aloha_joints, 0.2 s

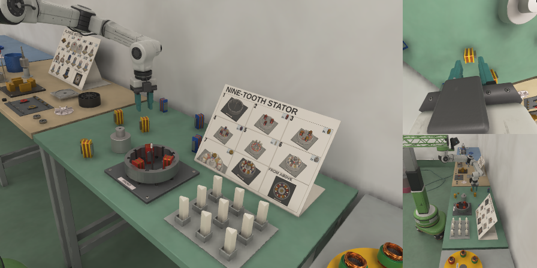R joints -27 79 105 101 -76 -77 33, 715 -187 121, 0 0 -100, -94 34 0, 39. Torso joints 566. Base. Camera -59 -1098 616, 70 55 -46, 64 -77 5
[-0.466, 1.381, 1.840, 1.757, -1.327, -1.346, 0.572, 0.41, 0.566, 0.000, 0.000, 0.000]

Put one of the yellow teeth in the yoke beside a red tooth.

[-0.483, 1.369, 1.863, 1.730, -1.318, -1.321, 0.683, 0.41, 0.566, 0.000, 0.000, 0.000]
